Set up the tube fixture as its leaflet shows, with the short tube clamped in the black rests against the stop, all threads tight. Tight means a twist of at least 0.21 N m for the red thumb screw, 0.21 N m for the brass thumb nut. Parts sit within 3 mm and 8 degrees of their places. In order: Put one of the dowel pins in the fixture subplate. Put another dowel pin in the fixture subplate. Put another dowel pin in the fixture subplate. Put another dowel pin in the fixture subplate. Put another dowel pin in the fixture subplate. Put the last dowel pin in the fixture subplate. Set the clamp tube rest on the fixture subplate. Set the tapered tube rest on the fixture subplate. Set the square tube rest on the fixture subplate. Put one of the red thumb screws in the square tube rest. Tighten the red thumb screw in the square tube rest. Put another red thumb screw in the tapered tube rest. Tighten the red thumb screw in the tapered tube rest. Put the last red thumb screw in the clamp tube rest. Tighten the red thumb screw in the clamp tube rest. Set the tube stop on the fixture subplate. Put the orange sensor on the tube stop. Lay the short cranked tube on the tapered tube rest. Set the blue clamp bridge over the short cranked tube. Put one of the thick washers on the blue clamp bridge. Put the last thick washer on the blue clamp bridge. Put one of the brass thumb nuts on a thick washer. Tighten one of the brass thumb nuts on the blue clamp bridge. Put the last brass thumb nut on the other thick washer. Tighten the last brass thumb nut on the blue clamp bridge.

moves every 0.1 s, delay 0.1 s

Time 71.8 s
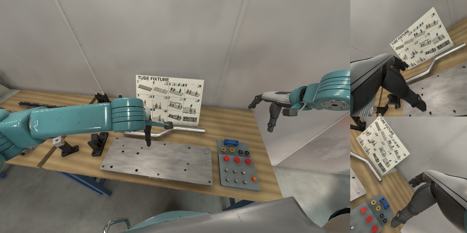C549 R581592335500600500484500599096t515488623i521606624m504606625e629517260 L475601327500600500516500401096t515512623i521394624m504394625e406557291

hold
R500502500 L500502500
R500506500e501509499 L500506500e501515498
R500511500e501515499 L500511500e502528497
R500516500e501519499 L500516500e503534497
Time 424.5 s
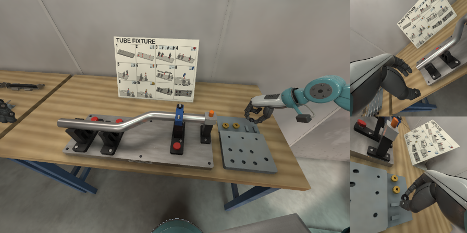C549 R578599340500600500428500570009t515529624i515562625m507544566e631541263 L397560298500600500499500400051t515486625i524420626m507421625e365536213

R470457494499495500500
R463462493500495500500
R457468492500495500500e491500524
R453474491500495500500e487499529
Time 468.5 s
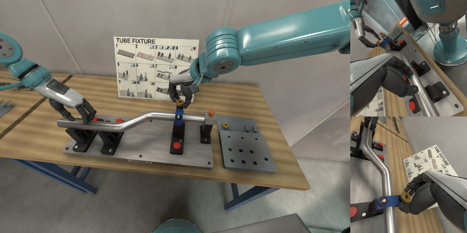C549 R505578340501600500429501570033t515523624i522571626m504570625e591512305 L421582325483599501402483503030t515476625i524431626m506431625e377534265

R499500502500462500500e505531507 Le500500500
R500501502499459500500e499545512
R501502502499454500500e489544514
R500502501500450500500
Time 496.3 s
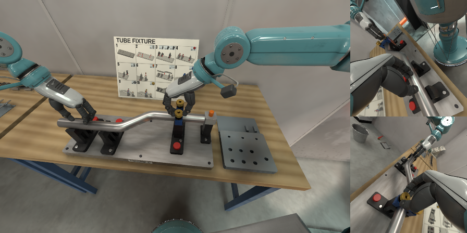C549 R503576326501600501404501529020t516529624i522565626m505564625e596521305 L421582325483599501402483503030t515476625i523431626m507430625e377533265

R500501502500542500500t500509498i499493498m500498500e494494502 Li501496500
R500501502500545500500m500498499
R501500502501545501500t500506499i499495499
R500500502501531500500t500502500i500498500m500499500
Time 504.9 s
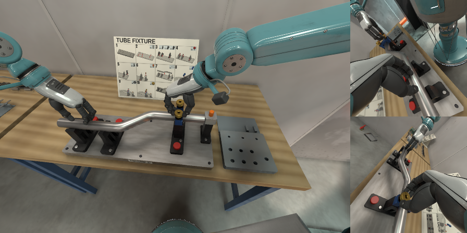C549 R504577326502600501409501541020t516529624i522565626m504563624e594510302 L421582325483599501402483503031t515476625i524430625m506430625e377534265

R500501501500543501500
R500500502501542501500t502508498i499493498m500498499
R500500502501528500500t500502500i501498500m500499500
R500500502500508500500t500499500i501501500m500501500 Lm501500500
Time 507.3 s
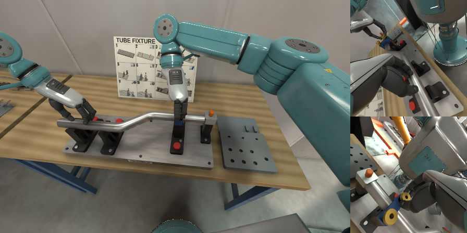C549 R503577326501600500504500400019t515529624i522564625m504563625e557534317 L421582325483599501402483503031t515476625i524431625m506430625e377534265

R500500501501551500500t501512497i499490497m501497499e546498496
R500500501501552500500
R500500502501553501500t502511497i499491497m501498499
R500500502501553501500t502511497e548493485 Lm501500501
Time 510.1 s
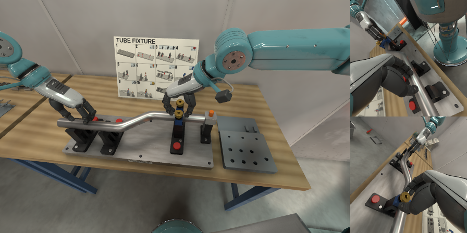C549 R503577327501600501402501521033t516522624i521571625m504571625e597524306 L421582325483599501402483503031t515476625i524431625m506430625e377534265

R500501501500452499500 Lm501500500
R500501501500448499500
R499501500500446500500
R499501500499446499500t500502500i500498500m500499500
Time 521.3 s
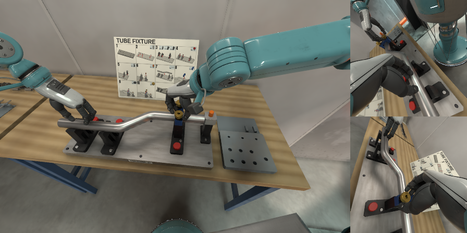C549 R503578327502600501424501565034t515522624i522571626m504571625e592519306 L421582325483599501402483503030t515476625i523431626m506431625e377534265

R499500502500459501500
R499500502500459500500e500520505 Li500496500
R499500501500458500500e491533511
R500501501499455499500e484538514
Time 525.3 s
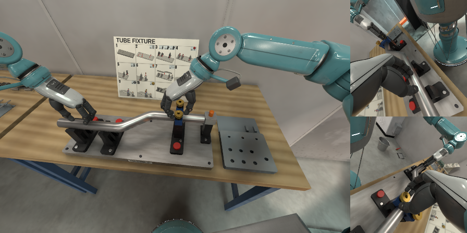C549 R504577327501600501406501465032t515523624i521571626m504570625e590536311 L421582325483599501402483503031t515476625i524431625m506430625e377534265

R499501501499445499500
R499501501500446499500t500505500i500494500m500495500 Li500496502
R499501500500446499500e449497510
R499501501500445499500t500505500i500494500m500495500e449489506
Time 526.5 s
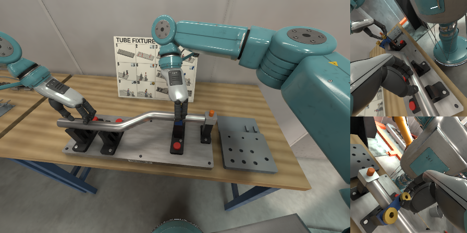C549 R503577326501600501513500401020t515529624i521565625m504563624e556529317 L421581325483599501402483503031t515476625i524431625m506430625e377534265

Rt501512497i500491498m501498500
Rt501510498i500492498m501499500
Rt501509498
Rt501508498i499493498
R500500502t501507498i499494498
Rt501506498
Rt501507498
R500500501500503500500t501510498i500491498m500497499
R500500501501521500500t501516495i500488496m500495498
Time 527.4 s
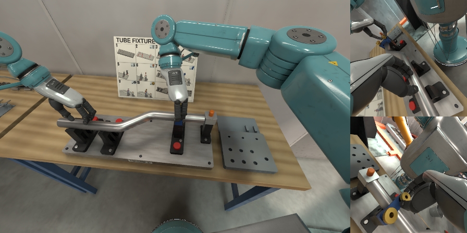C549 R503577327501600501512501401021t515529624i521565626m504564625e556529317 L421581325483599501402483503031t515476625i524430625m506430625e377534265

R500500501501539501500t502517495i499487496e535499499
R501500502500548501500t502516495
R500500502500550501500t502515496 Li500496501
R500500502500550501500i500488497e548496490
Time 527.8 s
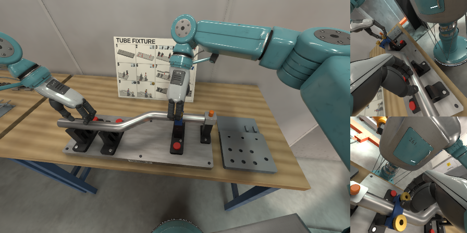C549 R503578327501600501458502409020t515529624i521565625m504564625e568530316 L421582325483599501402483503031t515476625i524430625m506430625e377534265

R500500502500550501500
R500500502500551501500e542487484 Li501496501
R500500502501550501500t502512497i499490497m500496499
R500500502501547501500t502511497
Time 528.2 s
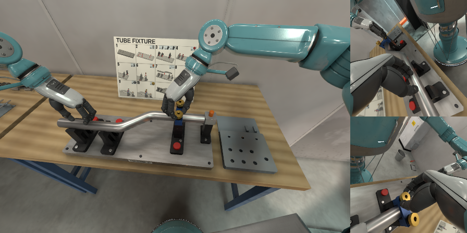C549 R503578327502600501408502462020t515530624i522565626m504564624e587527311 L421582325483599501402483503031t515476625i524431625m506430625e377534265

R500500502501545501500t502510497i498491497m500497499e516467483
R500500502500541501500t502509498i498492498
R500500502500537501500m500498499
R500500502501536501500
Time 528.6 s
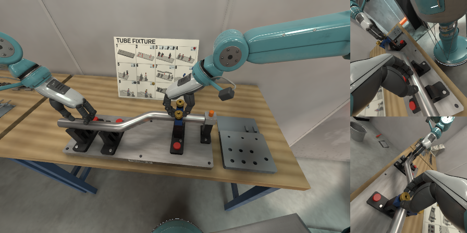C549 R503578327502600500403501524020t514529624i522565626m504563625e594514304 L421582325483599501402483503031t515476625i524431625m506430625e377534265

R500500500501537501500e495490498
R500500500500538500500t504510498e495506506 Li500496501
R500500501500535501500t504505499i500495499m500499500
R499500501501523501500t502501500i500499500
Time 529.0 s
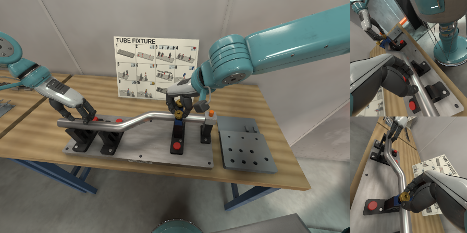C549 R504577327501600501433500574019t511529624i521565626m504562624e590509304 L421582325483599501402483503030t515476625i524431625m506430625e377534264

R498500500500505500500t502499500i500501500m500501500 Li499496501
R499501499499481499500t502498500i500502500m500503500
R499501499499464499500t503498500i500503500m500504500e515506495 Li499496500
R500501501499460500500t501498500i500503500m500503500 Li500496500
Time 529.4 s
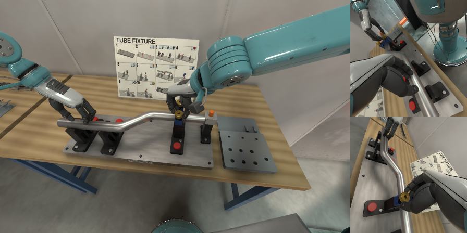C549 R504577327502600501424501565024t512527624i521567626m504564624e591510304 L421582325483599501402483503031t515476625i524431626m506430625e377534265

R499500502499462500500t501496500i500505499m500505500
R499500502500462500500t501497500i500503499m500505501e506530508
R499500501500459500500t502498500e500543513
R501501501499456500500 Li500497501m500500501
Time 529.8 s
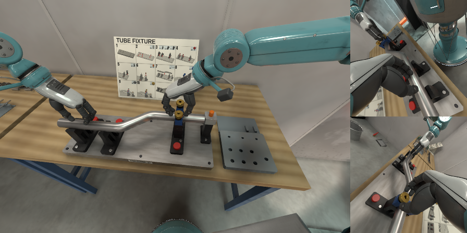C549 R503578327501600501400501506032t514523624i521571625m504570625e595523306 L421582325483598501402483503031t515476625i524430625m506431625e377534265

R501501501499453500500i500499500
R499500501500450500500m500501500
R499501500500448499500
R499501500500448499500
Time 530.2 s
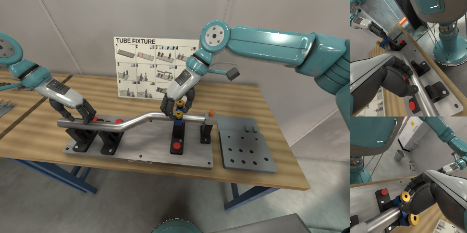C549 R504578327500600501416501446033t515523624i521571625m504571625e587531311 L421582325483598501402483503030t515476625i524431625m506431625e377534265

R499501501500448499500e451502512
R499501501500448499500e450493508 Lm500499501
R499500501501448498500
R500500501501450498500e455492501
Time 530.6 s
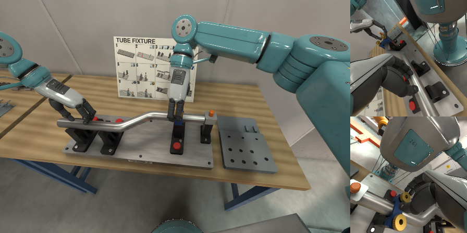C549 R503577327500600500478500402033t515523624i521571625m504571625e568532316 L421582325483599501402483503030t515476625i524431625m506431625e377534265

R500501501501466498500 Lm500498501
R500500501501486499500
hold
R500501501501499499500 Li500497502
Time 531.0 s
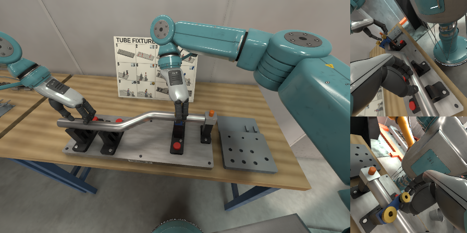C549 R503577326500600500518500402033t515523624i521571625m504571625e556531317 L421582325483599501402483503030t515476625i524430625m506431625e377534265

hold
Rt500501500i500499500m500499500 Li500497501
R499500503500501500500t500505500i500496500m500496500
R499500504500503500500 Lm501498500
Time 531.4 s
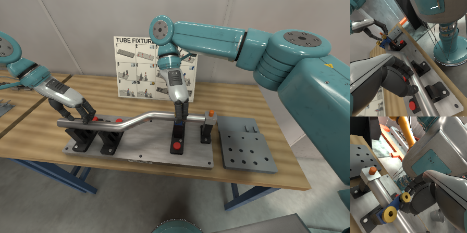C549 R503577327501600501519501402032t515523624i521570625m504570625e555531317 L421581325483599501402483503030t515476625i524431626m506431626e377534265

R499500503500503500500t500504500i500496500m500496500
R499500502500504500500t500504500i499500500m500495500
R499501502500506500500t500504500m500501500 Li500496500m500499500
R500501502500509500500t500504500m500501500e506496500
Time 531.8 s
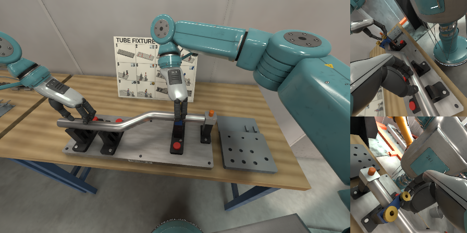C549 R503577327501600501512501401024t515530624i521570626m504567626e556531317 L421581325483599501402483503031t515476625i524431626m507430625e377534265

R500501501500511500500t500504500
R500500501500511500500t501502499i500496499m500497499
R500500501500510500500t502513496i500488497m500493498
R500500501500510501500t503524491i500482495m501490497
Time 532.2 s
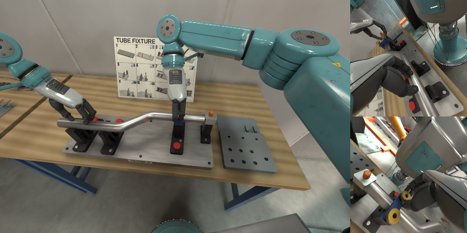C549 R503577327501600501498501400022t515531624i521570625m504568625e558530317 L421582325483599501402483503031t515476625i524431625m507430625e377534265

R500500501500511501500t504528488i499479493m501490496 Lm499500501
R500500501500511500500t504528488m501490496
R500500501500511500500t504523491i498483495m500492497
R500500501500511500500t504522492
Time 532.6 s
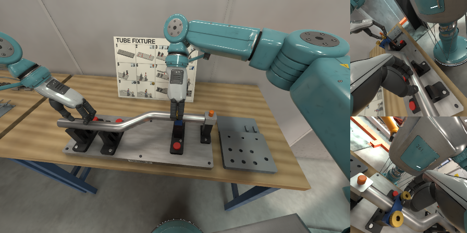C549 R503578327501600501482501402019t514533624i522568625m504566625e563531317 L421582325483599501402483503030t515476625i524431625m506431625e377534265

R499500501500511500500t506525490i498482494m500490497
R499500501500511500500t507528488i499480493m501489496
R499500501500511501500
R499500501500511501500t508528488e512496498
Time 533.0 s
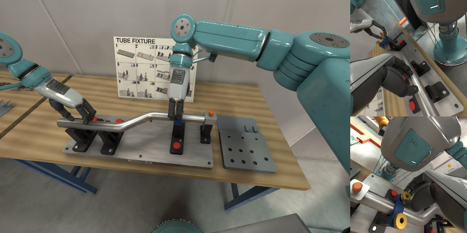C549 R504578327501600501465501406018t512533623i523567625m504567625e568531316 L421582325483599501402483503030t515476625i524431625m506431625e377534265

R499500501500511500500
R499500501500511500500
R499500502500511500500t510528488i497482494 Li500497501m501499500
R499500502500511500500
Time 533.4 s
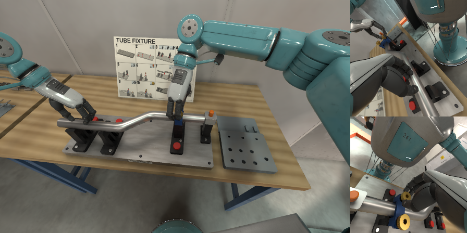C549 R504577327501600500453501412018t511533623i523566625m505567625e571530316 L421582325483599501402483503030t515476625i524431625m506431625e377534265

R499500502501508500500t512528488
Lm500499501
R498500502
R498500502500501500500
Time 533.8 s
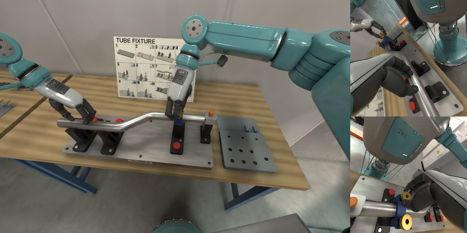C549 R504577327501600501446501416018t513533624i523566625m505567625e574530315 L421582325483599501402483503030t515476625i524431625m507431625e377534265

Rt509525490i498484495m500490496
R498500501500502500500t504511497i498493498m500496499 Li500496501
R498501499t499500500i500501500m500501500
R498501499500503501500t500499500 Lm500498500
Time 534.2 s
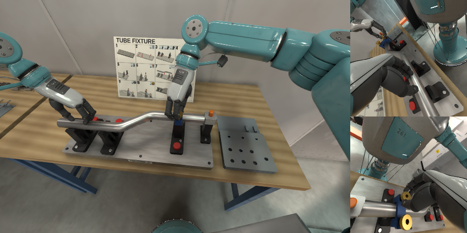C549 R504577327501600501444501417020t513532624i523566625m505567625e574530315 L421582325483599501402483503030t515476625i524431625m507431625e377534265

R498501500500501500500t501499500i500502500m500502500
R499501500500484500500t501499499i500502500m500503500
R499501500500461500500t501497499i500505500m500505500e465500505
R499501500500449499500t502491500i499506500m500505500 Lm500499501
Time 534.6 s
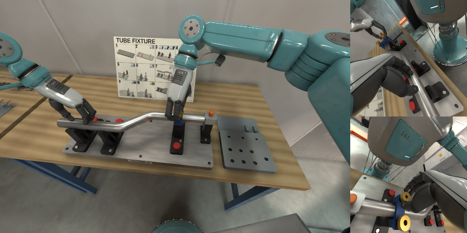C549 R504578327500600501467501406027t513528624i523570625m505571625e568530316 L421582325483598501402483503031t515476625i524431626m507430625e377534265

R499500501500447499500t503497501i498499500m499498500
R499500502499464499500t502498501i498496500m499495500 Lm500500501
R498500503
R499500503500500499500i500496500m500495500e497496499
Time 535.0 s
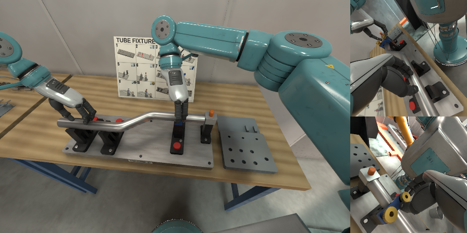C549 R503577327500600500517500401030t515524625i521569625m504569625e556531317 L421582325483599501402483503031t515476625i524431626m507430625e377534265

R500500502501504500500i500501500m500495500
R500500502501506500500m500495500
R500500502500509500500t501507499i499496499m500498499
R500501501500510500500t502517495i499489497m501495497
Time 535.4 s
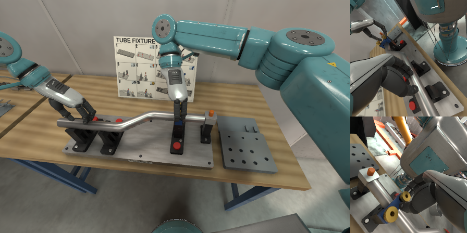C549 R503577327501600501508501400028t515525624i521570625m504566626e557530317 L421581325483599501402483503031t515476625i524431626m507430625e377534265

R500501501500511500500t503527491i499482495m501491496 Lm499500500
R500500502500511500500t502526490i499480494m501490496
R499500502500511501500m500489496
R499500502500511501500t504524491
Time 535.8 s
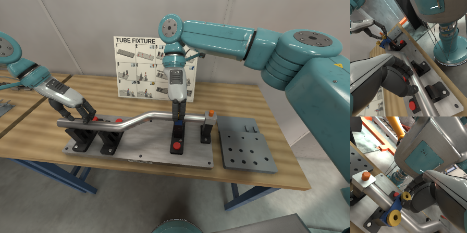C549 R504577327501600501495501400019t514532623i521567625m504566625e560530317 L421581325483599501402483503030t515476625i524431626m506431625e377534265

R499500502500512500500
R499500502500512500500t506525490e510497499 Lm501500500
R499500502500511500500
R499500502500511500500
